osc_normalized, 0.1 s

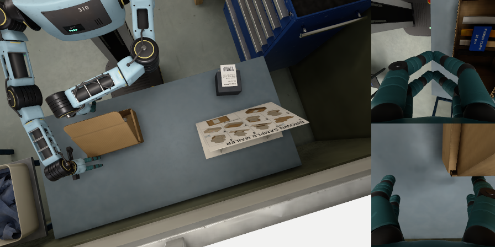R 623 -243 79, 0 0 -100, -1 100 0, 112, tips 18 -65 131, 19 66 131, -19 66 131, -19 -66 131. L 387 -92 255, -26 0 -97, 97 0 -26, 0, tips 18 5 131, 19 -6 131, -19 -6 131, -19 6 131. Base. Camera 685 236 1110, -12 4 -99, 28 96 0

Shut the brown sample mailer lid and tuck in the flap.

[0.000, 0.000, 0.000, 0.000, 0.000, 0.000, -1.00, 0.000, 0.000, 0.000, 0.000, 0.000, 0.000, 0.000, 0.000, 0.000, 0.000, 0.000, 0.000, 0.077, 0.000, 0.074, 0.001, 0.036, 0.000, 1.00, 0.000, 0.000, 0.000, 0.000, 0.000, 0.000, 0.000, 0.000, 0.000, 0.000, 0.000, 0.000, 0.000, 0.000, 0.000]
